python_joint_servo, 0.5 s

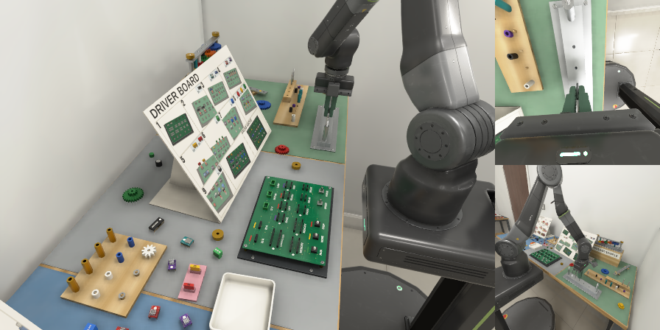R joints 49 40 103 0 37 41, 286 -356 863, 0 0 -100, -100 0 0, 5. Torso joints 460. Camera 305 602 1372, 20 -76 -62, -97 -26 1
arm.servo_j([0.849, 0.692, 1.795, 0.002, 0.652, 0.718])
arm.gripper.move(0.005)
torso.move(0.460)

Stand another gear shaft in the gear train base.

arm.servo_j([0.852, 0.703, 1.794, 0.005, 0.643, 0.713])
arm.gripper.move(0.018)
